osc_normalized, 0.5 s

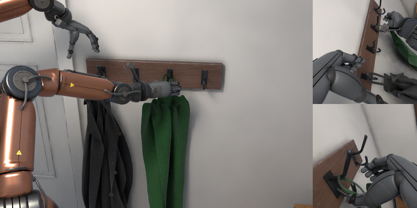R 648 21 1590, 82 49 -29, 54 -84 9, 48, tips 13 9 105, 18 70 105, 3 70 105, -10 70 102. L 400 156 1726, 0 0 -100, -100 0 0, 81, tips 13 10 103, 18 -89 104, 3 -89 105, -11 -90 102. Camera -92 -838 2098, 55 70 -46, 78 -62 0

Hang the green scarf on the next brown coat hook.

[-0.045, -0.033, 0.008, 0.000, 0.000, 0.000, -0.27, 0.001, -0.006, 0.000, 0.000, 0.007, 0.000, 0.000, 0.000, 0.000, 0.000, 0.006, 0.000, 0.000, 0.000, 0.000, 0.000, 0.000, 0.000, -1.00, 0.000, 0.000, 0.000, 0.000, 0.000, 0.000, 0.000, 0.000, 0.000, 0.000, 0.000, 0.000]
